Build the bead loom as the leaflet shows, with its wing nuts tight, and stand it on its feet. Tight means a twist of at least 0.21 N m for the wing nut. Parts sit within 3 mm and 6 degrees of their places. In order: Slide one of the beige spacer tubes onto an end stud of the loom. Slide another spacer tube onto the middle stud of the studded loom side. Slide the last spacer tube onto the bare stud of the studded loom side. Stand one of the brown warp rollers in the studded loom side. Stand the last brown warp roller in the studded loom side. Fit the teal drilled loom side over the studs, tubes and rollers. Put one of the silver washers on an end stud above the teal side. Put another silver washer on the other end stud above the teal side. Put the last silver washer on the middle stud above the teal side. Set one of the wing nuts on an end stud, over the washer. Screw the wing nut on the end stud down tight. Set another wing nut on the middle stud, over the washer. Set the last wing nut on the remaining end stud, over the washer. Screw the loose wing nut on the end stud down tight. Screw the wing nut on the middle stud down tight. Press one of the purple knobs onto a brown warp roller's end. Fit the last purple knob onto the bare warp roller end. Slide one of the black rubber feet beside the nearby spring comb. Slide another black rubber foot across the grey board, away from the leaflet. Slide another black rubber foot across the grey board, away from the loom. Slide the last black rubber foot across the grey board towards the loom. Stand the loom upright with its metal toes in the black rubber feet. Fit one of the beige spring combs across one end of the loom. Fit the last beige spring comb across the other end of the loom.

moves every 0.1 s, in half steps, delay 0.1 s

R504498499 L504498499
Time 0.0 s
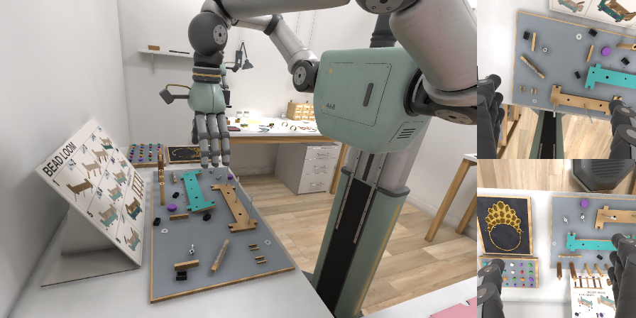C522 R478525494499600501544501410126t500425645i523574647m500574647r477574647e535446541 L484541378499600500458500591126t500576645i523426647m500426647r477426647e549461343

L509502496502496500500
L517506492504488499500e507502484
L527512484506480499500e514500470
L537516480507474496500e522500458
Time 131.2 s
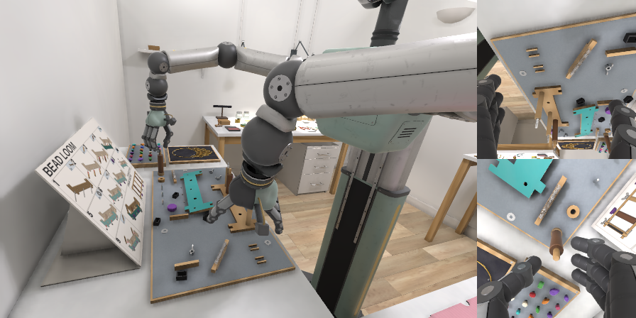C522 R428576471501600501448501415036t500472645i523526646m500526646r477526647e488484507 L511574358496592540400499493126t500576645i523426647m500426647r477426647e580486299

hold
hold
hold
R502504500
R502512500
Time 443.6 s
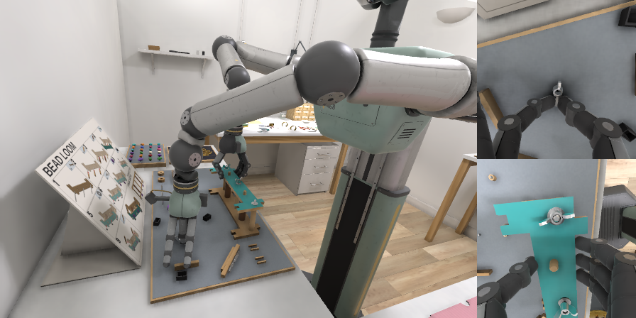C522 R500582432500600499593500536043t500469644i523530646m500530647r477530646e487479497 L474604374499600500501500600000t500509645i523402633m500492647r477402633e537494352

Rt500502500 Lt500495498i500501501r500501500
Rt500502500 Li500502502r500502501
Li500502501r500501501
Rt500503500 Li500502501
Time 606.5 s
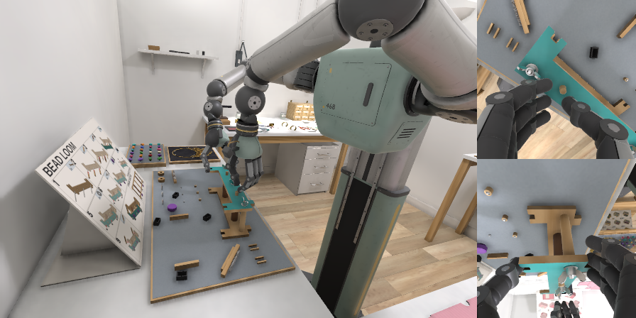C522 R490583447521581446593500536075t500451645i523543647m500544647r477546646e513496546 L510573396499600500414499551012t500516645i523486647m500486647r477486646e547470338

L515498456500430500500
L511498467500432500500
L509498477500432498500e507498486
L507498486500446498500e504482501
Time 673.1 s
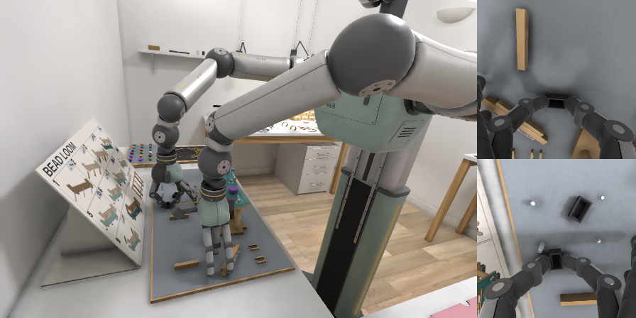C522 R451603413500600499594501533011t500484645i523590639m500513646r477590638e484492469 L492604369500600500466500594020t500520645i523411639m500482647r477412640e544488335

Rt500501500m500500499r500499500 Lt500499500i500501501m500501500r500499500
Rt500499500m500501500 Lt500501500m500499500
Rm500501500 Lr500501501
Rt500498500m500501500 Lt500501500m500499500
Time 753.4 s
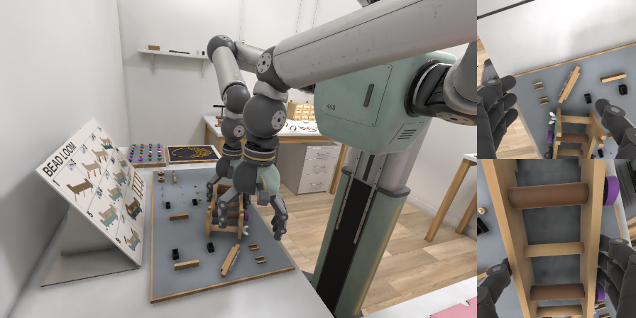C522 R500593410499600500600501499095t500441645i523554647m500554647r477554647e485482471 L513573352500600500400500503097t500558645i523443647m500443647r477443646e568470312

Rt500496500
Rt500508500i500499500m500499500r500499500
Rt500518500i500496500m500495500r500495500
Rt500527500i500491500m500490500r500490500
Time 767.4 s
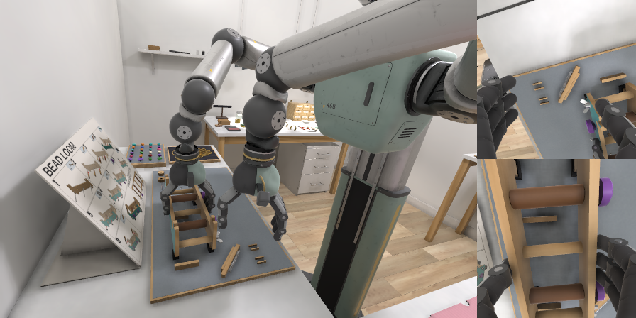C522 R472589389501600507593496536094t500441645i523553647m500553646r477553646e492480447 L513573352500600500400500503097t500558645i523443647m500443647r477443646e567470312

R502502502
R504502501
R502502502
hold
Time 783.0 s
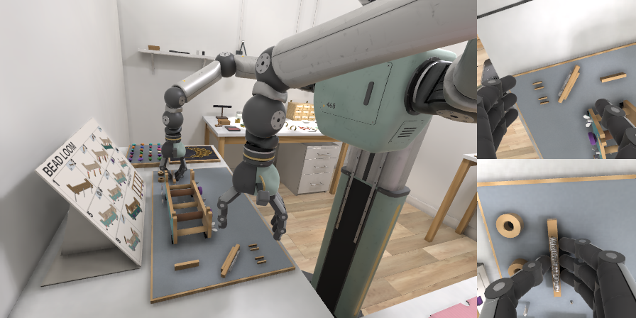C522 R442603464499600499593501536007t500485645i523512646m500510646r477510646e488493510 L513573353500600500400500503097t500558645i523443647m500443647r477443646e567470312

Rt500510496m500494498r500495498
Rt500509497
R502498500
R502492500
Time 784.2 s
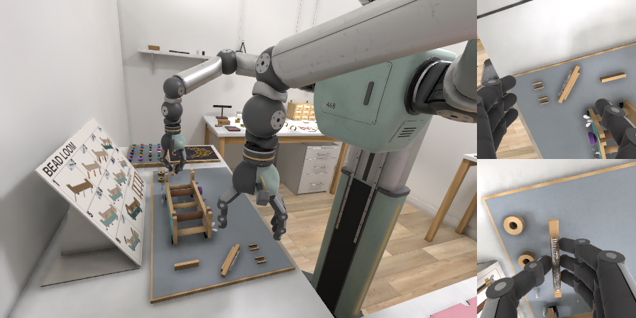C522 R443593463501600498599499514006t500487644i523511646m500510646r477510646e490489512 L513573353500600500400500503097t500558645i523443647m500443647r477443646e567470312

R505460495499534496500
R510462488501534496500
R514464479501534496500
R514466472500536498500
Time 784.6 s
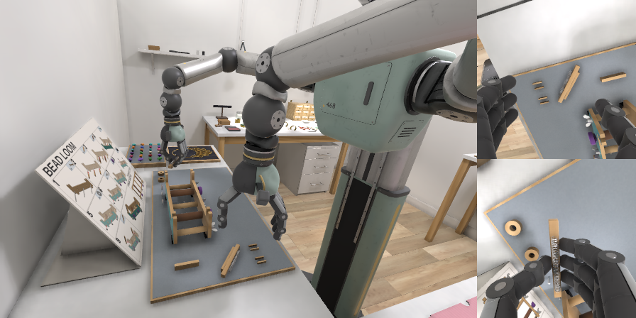C522 R444585461504600498599496488005t500487644i523511646m500510646r477510646e490487512 L513573353500600500400500503097t500558645i523443647m500443647r477443646e567470312

R514468472500536498500e497486486
R514466472499534496500e496478482
R514468472499534496500e498476480
R514474472499534496500e496484482
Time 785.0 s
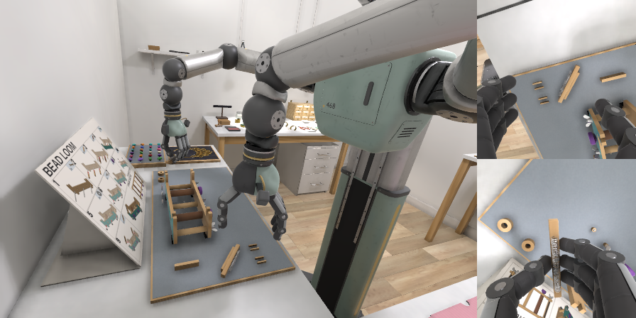C522 R447579456505600496594494466005t500487644i523511646m500510646r477510646e490484511 L513573353500600500400500503097t500558645i523443647m500443647r477443646e567470312

R516480472499534496500
R518486469499534496500
R518496469499534496500e496498482
R517496466499536496500e495490479
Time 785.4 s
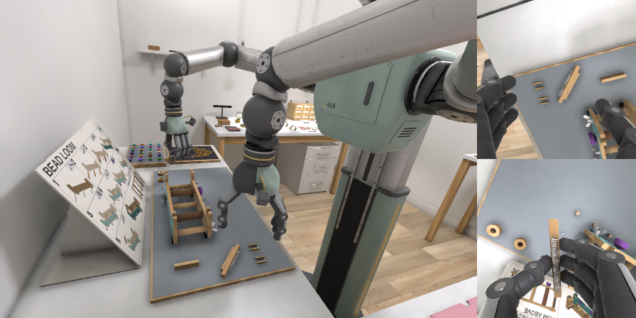C522 R450576449506600494580491440005t500487644i523511646m500510646r477510646e489482508 L513573353500600500400500503097t500558645i523443647m500443647r477443646e567470312

R517498466500536498500e493496479
R517498468500534498500
R518500469499534496500
R518498469499534496500
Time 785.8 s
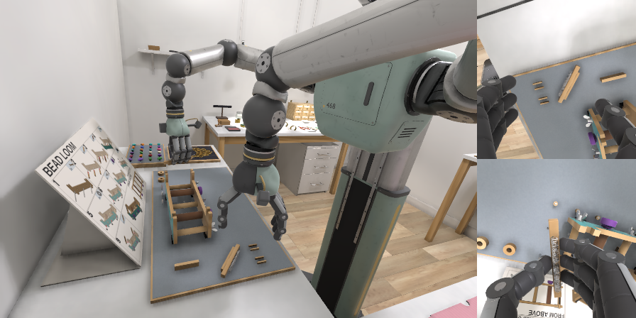C522 R454576442507599492561489421005t500487644i523511646m500510646r477510646e488482506 L513573353500600500400500503097t500558645i523443647m500443647r477443646e567470312

R518496469500534498500
R516496470500532498500
R513500475500528498500
R509506484498516498500
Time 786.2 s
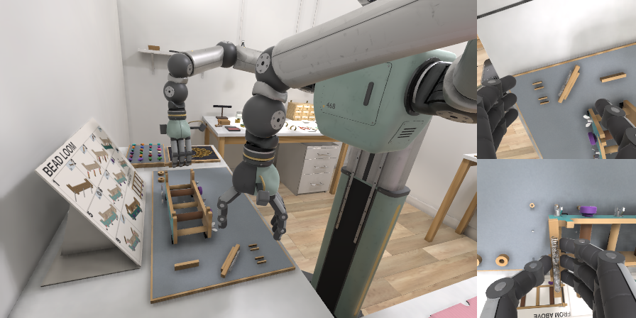C522 R456575436507599490542489410005t500487644i523511646m500510646r477510646e488483504 L513573353500600500400500503097t500558645i523443647m500443647r477443646e567470312

R505510495
R502514502
R502512502500500500500
R502506500
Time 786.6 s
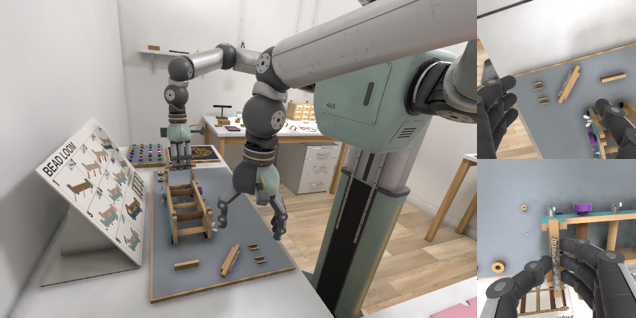C522 R457579435507599489538488408005t500487644i523511646m500510646r477510646e487485503 L513573353500600500400500503097t500558645i523443647m500443647r477443646e567470312

hold
hold
hold
hold
R501498496505500503500
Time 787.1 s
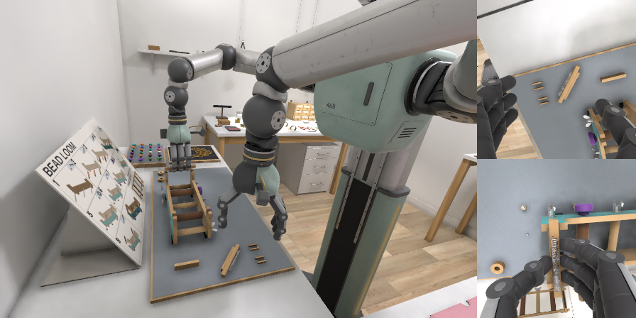C522 R457579435507599489538488408005t500487644i523511646m500510646r477510646e487486503 L513573353500600500400500503097t500558645i523443647m500443647r477443646e567470312

R500500492508500507500
R500500492506498507500
hold
hold
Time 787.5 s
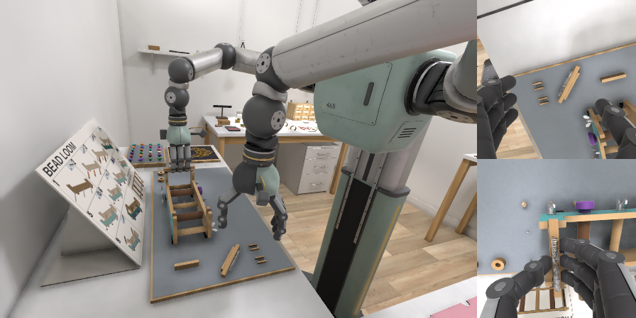C522 R456579433503600493539492408005t500487644i523511646m500510646r477510646e486485501 L513573352500600500400500503097t500558645i523443647m500443647r477443646e567470312

hold
R502500502
R502504500502502500500
R502506500
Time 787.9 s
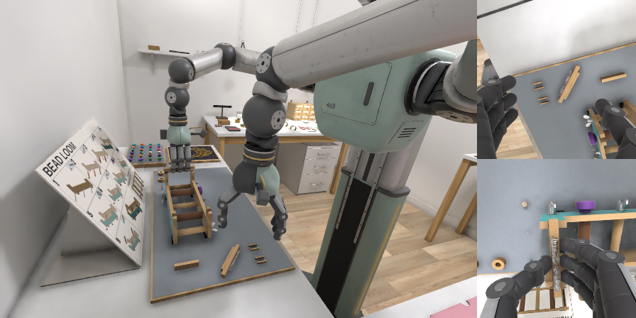C522 R456580434503600494538493408005t500487644i523511646m500510646r477510646e486485500 L513573353500600500400500503097t500558645i523443647m500443647r477443646e567470312

R502504500
R502502500
Rt500508497i500495498m500493497
hold
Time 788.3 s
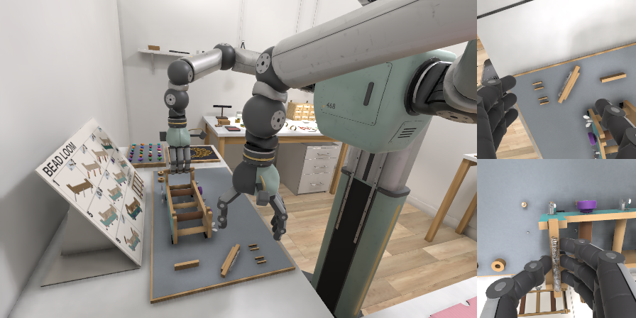C522 R456581433504600494538493408005t500487644i523511646m500510646r477510646e486486500 L513573353500600500400500503097t500558645i523443647m500443647r477443646e567470312

hold
R502500500
R502502500
R502504502
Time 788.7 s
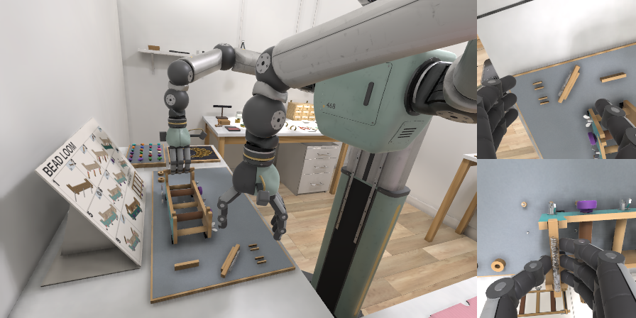C522 R456581433504600494538493408005t500487644i523510646m500509646r477509646e486486499 L513573353500600500400500503097t500558645i523443647m500443647r477443646e567470312

R502504502
R502504502
R502504502t500505498r500497499
R502504502
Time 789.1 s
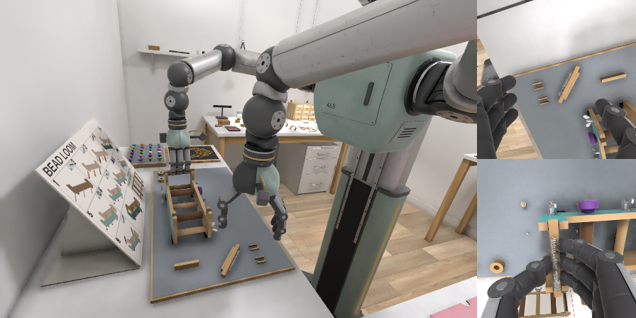C522 R456582433504600494538493408000t500490644i523509645m500507645r477508645e486486499 L513573353500600500400500503097t500558645i523443647m500443647r477443646e567470312

R502504502
R502504502
R502504502
R502504502
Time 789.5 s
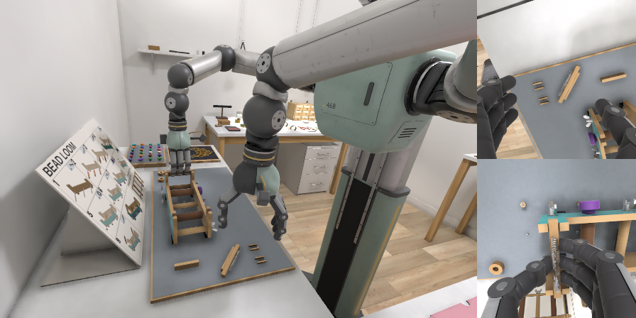C522 R456583434503600494538493408000t500490644i523509645m500507645r477508645e486487499 L513573353500600500400500503097t500558645i523443647m500443647r477443646e567470312

R502504502m500496499
Rt500504499
hold
Rr500496499
hold
Rt500503499r500497499
R502504502i500497500m500497499
R502506502i500498500
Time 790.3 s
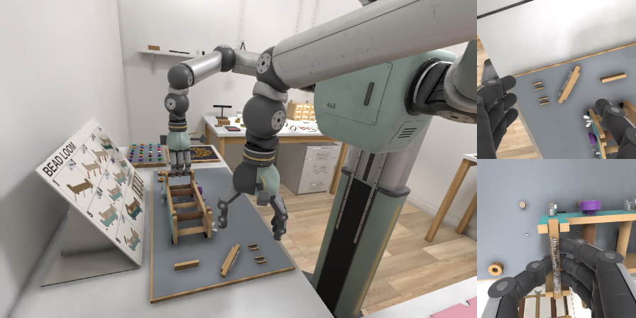C522 R456584434503600494538493408000t500489644i523509645m500507645r477507646e486487499 L513573353500600500400500503097t500558645i523443647m500443647r477443646e567470312

R502506502t500502499
R502506502r500498499
Rm500498499
hold
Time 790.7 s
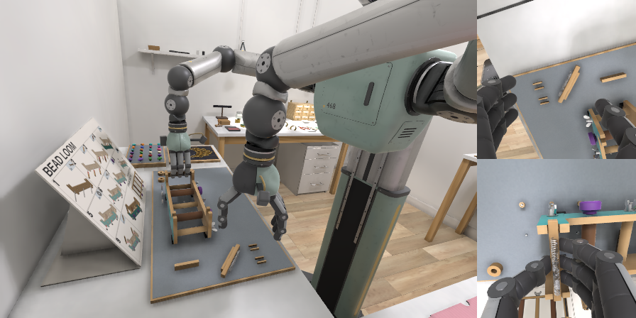C522 R456585433503600494538493408001t500489644i523509646m500508645r477508645e486488499 L513573353500600500400500503097t500558645i523443647m500443647r477443646e567470312

hold
Rt500503499i500497499m500497499
R502498502r500497499
R502494502e500492492
R502492502
R502490502
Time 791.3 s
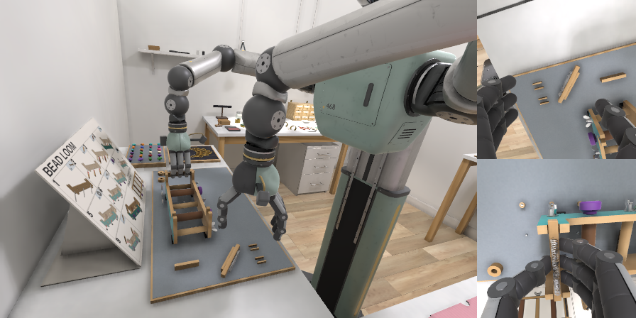C522 R456584433504600494538493408001t500489644i523509646m500508646r477508646e486487499 L513574352500600500400500503097t500558645i523443647m500443647r477443646e568471312

R500490502
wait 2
Ri500496498m500497499
hold
R502496502
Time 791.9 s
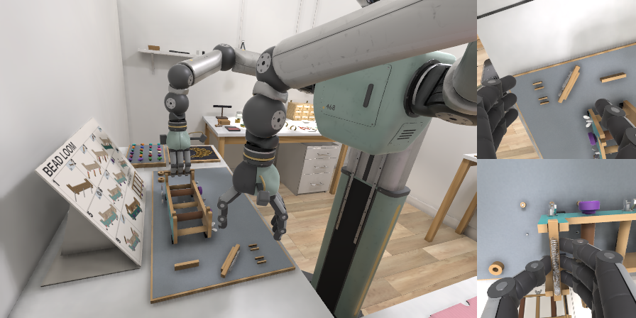C522 R456583434504600494538493408002t500489644i523509646m500508646r477508646e486486499 L513573353500600500400500503097t500558645i523443647m500443647r477443646e568470312

R502492502
R502490500
R502488500
R502488502
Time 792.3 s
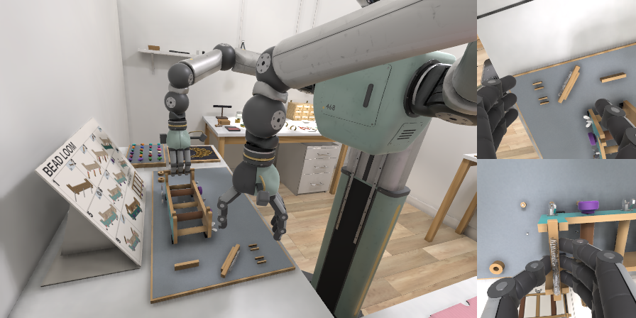C522 R456582434504600494538493408001t500488644i523509645m500508646r477508646e486486499 L513573353500600500400500503097t500558645i523443647m500443647r477443646e568470312

Ri500497499m500498499
hold
R504502499
R504506499
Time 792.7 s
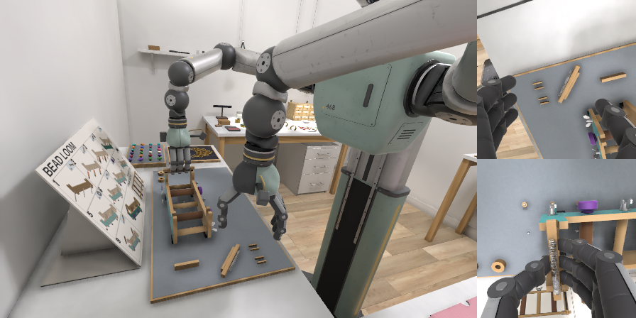C522 R456581434503600494538493408001t500488644i523508645m500507646r477508646e486485500 L513573353500600500400500503097t500558645i523443647m500443647r477443646e568470312

R502508500
R502508500
R502508500t500505498i500500501m500499500r500499500
R502508500
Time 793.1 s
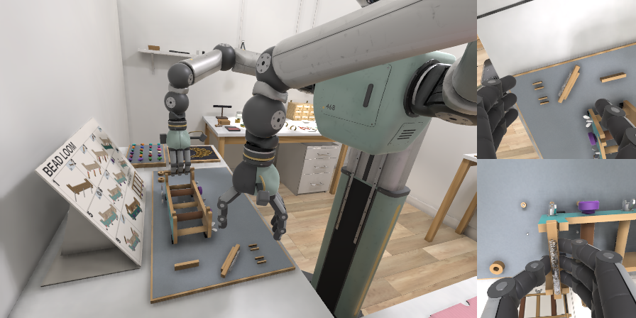C522 R456583434504600494538493408001t500488644i523508645m500507645r477507646e486486499 L513573353500600500400500503097t500558645i523443647m500443647r477443646e568470312

R502508500
R502508500i500498499r500498499
Rt500504499
Rt500503499
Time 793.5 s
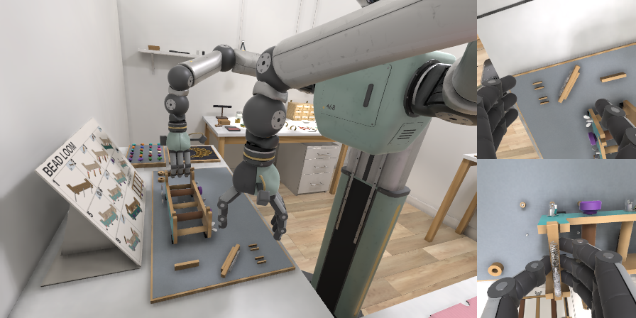C522 R456585434503600494538493408002t500489644i523509646m500508646r477508646e486487499 L513573353500600500400500503097t500558645i523443647m500443647r477443646e567470312

hold
hold
R504498499
R504496499500502500500
hold
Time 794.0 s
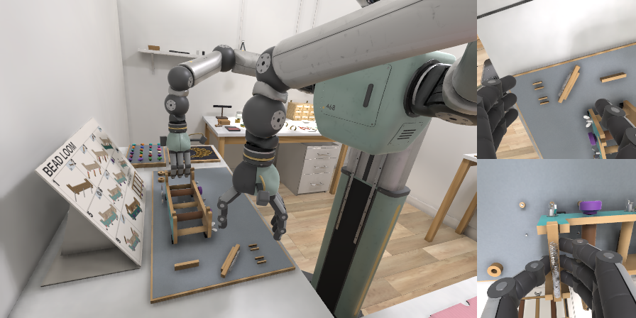C522 R456585433503600494538493408002t500488644i523509646m500508646r477508646e486487499 L513573353500600500400500503097t500558645i523443647m500443647r477443646e567470312

R502496500498502502500
R502498500497502505500
R504500501497502507500
R504502501498500509500
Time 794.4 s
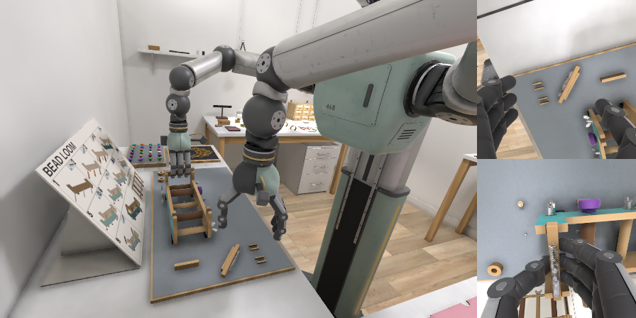C522 R456585433500600493537493407002t500488644i523509646m500508646r477508646e486487501 L513573353500600500400500503097t500558645i523443647m500443647r477443646e568470312

R502504500496500509500
R502504500496500509500
R502504502498500509500
R502502502
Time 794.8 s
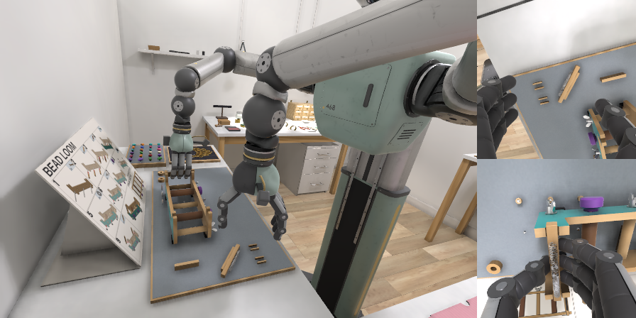C522 R456586433495599490537493407002t500488644i523509646m500508646r477508646e487488503 L513573353500600500400500503097t500558645i523443647m500443647r477443646e568470312

hold
hold
Rt500502500i500499500m500499500r500499500
Rt500501500i500499500m500499500r500500501
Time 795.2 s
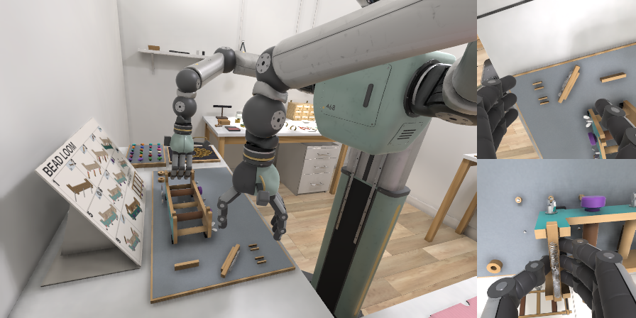C522 R456586433493599490537493407002t500488644i523509646m500508646r477508646e487488504 L513573353500600500400500503097t500558645i523443647m500443647r477443646e568470312

Rt500499500i500501500m500501500r500501500
hold
Rt500499499i500501499m500501499r500501499
Rt500498500i500502500m500502500r500502500
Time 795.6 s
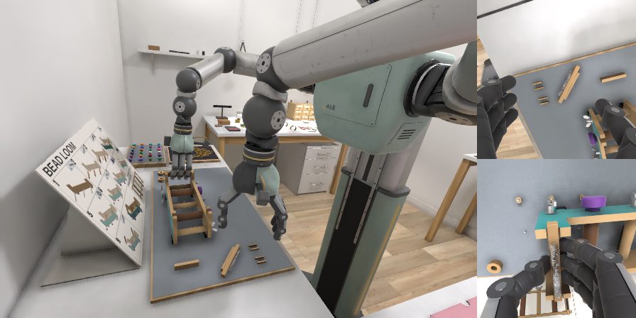C522 R456586434493599490537493407005t500487645i523510646m500509646r477510646e487488504 L513573353500600500400500503097t500558645i523443647m500443647r477443646e568470312

Rt500494500i500505500m500505500r500505500
Rt500491500i500508500m500510500r500509500
Rt500493500i500508500r500508500
hold
